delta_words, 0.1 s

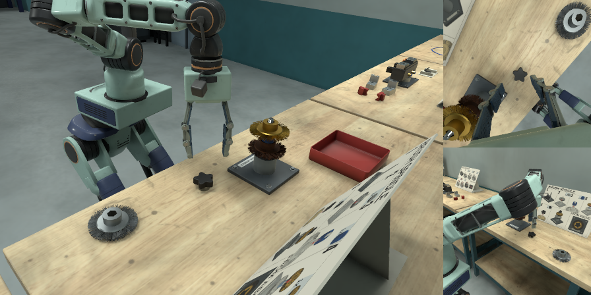R -11 385 641, 4 100 -6, -99 4 -12, 70. Base. Camera 497, 3 51 86, 100 -6 0

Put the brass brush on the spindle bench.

R right 15 up 33 away 13 tipnear 5 ccw 6 tipright 3 close 5 B500500500
